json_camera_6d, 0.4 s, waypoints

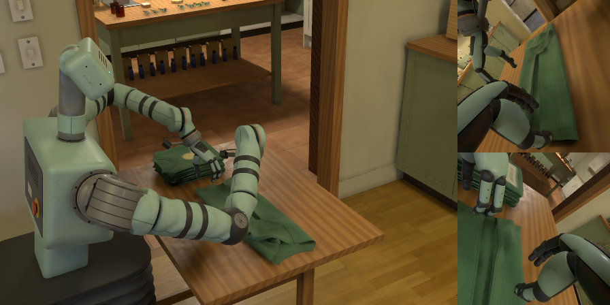R 68 83 1641, 3 91 40, 18 -40 90, 40, tips 12 13 104, 18 65 105, 3 66 105. L -71 77 1707, 3 89 46, -88 -19 43, 40, tips 13 -13 104, 18 -65 105, 3 -66 105. Base. Camera 903, -5 -89 -45
{"right": {"position": [0.068, 0.083, 1.641], "rotation": [-0.984, -0.046, 0.174, 0.178, -0.401, 0.899], "gripper": 0.040, "thumb": [0.012, 0.013, 0.104], "index": [0.018, 0.065, 0.105], "middle": [0.003, 0.066, 0.105]}, "left": {"position": [-0.071, 0.077, 1.707], "rotation": [-0.474, 0.422, -0.773, -0.880, -0.194, 0.434], "gripper": 0.040, "thumb": [0.013, -0.013, 0.104], "index": [0.018, -0.065, 0.105], "middle": [0.003, -0.066, 0.105]}, "base": [0.000, 0.000, 0.000]}

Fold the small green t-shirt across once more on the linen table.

{"right": {"position": [0.033, 0.065, 1.736], "rotation": [-0.980, 0.130, -0.152, -0.195, -0.446, 0.874], "gripper": 0.040, "thumb": [0.013, 0.013, 0.104], "index": [0.018, 0.065, 0.105], "middle": [0.003, 0.066, 0.105]}, "left": {"position": [-0.079, 0.093, 1.709], "rotation": [-0.735, 0.341, -0.587, -0.675, -0.283, 0.681], "gripper": 0.040, "thumb": [0.013, -0.013, 0.104], "index": [0.018, -0.065, 0.105], "middle": [0.004, -0.065, 0.105]}, "base": [0.000, 0.000, 0.000]}
